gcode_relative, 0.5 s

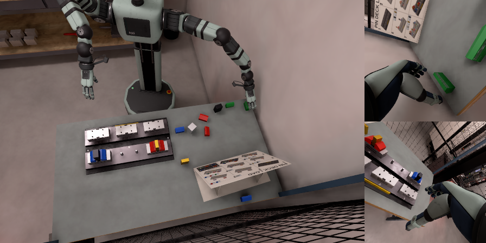R 539 -158 1178, 0 0 -100, 100 0 0, 81, tips 13 -10 103, 18 89 104, 3 90 105, -11 90 102. L 383 740 942, -7 33 -94, -97 -22 0, 70, tips 12 2 104, 18 -81 106, 3 -80 106, -11 -81 102. Base. Camera 1109 254 2129, -42 4 -91, -7 99 8

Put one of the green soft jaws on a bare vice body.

T1 G91 G1 X0.3 Y-0.3 Z-0.2
T2 G91 G1 X-0.5 Y0.6 Z-2.5 A0.1 B-0.2 C-0.1 S69.7
